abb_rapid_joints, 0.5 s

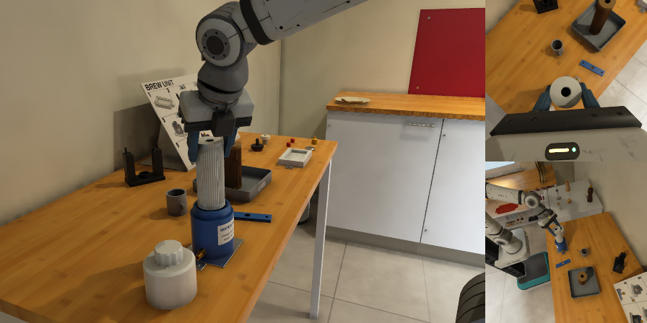R joints 20 -3 114 -21 46 -136, 480 -211 203, 30 -38 -88, -79 -62 0, 51. Torso joints 405. Camera 265 350 395, 25 -91 -33, -97 -26 0
MoveAbsJ [19.7,-3.0,114.1,-21.0,45.9,-136.3], vmax, fine, tool0;
g_MoveTo 51.5;
Set_torso [405.0];

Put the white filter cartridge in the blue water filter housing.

MoveAbsJ [19.7,0.0,121.0,-25.5,36.8,-130.3], vmax, fine, tool0;
g_MoveTo 41.7;
